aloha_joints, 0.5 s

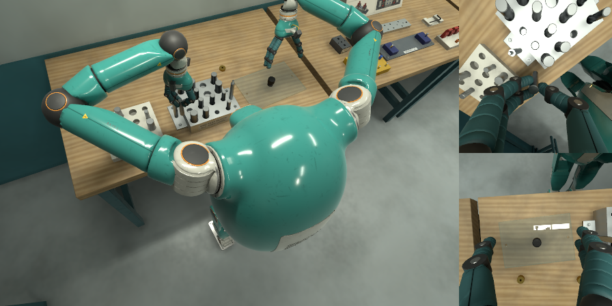R joints 74 68 -48 102 110 -115 -34, 372 -273 1047, -34 1 -94, 2 100 0, 126, tips 0 -75 146, 12 74 147, -12 74 147. L joints 87 66 -57 129 -76 97 -52, 324 164 1048, 0 0 -100, -71 -70 0, 4, tips 0 11 145, 12 -11 146, -12 -8 146. Torso joints 486. Base. Camera -211 302 1771, 37 -26 -89, -43 -90 8
[1.525, 1.156, -1.002, 2.254, -1.327, 1.689, -0.904, 0.03, 0.000, 0.011, 0.145, 0.012, -0.011, 0.146, -0.012, -0.008, 0.146, 1.297, 1.189, -0.839, 1.780, 1.913, -2.013, -0.586, 1.00, 0.000, -0.075, 0.146, 0.012, 0.074, 0.147, -0.012, 0.074, 0.147, 0.486, 0.000, 0.000, 0.000]

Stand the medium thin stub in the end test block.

[1.671, 0.798, -1.095, 2.091, -1.366, 1.685, -0.694, 0.00, 0.000, 0.001, 0.140, 0.012, -0.002, 0.143, -0.012, -0.001, 0.143, 1.296, 1.189, -0.839, 1.780, 1.913, -2.012, -0.586, 1.00, 0.000, -0.075, 0.146, 0.012, 0.074, 0.147, -0.012, 0.074, 0.147, 0.487, 0.000, 0.000, 0.000]
